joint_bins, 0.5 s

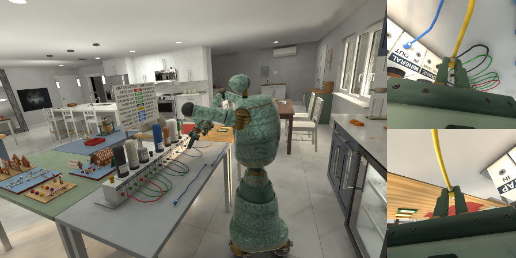R joints 122 28 -131 120 -136 90 -70, 480 -208 140, 37 -34 -86, 68 73 0, 13. L joints 117 20 -123 114 -136 97 -70, 479 147 140, 37 34 -87, -68 73 0, 13. Torso joints 307. Base. Camera -146 1317 654, 43 -86 -27, -90 -42 -8

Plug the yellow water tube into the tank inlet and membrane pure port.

115 80 149 84 141 101 82 0 134 160 117 127 120 75 65 0 128 128 128 128
